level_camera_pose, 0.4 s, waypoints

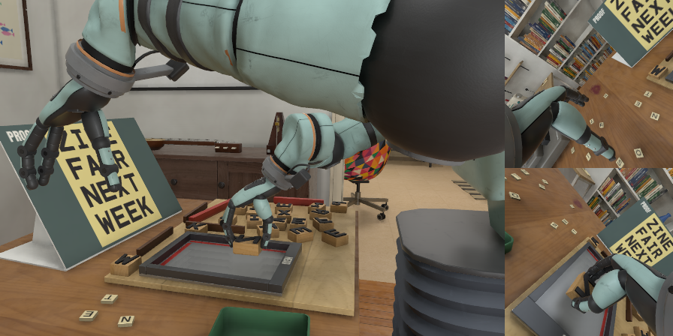R -7 235 624, 1 100 0, -97 1 25, 39, tips 13 13 105, 17 65 106, 3 65 105. L -196 87 419, 0 100 0, 96 0 -28, 81, tips 13 10 103, 18 -89 104, 3 -90 105. Base. Camera 313, 0 17 99, 100 0 0
R498559406501600500403501525039t500500500i500500500m500500500 L451522355500600500596500472081t500500500i500500500m500500500 B500500500

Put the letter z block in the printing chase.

R499564401500600500403500526024t501514498i500493499m500494499 L451522355500600500596500471081 B501500500
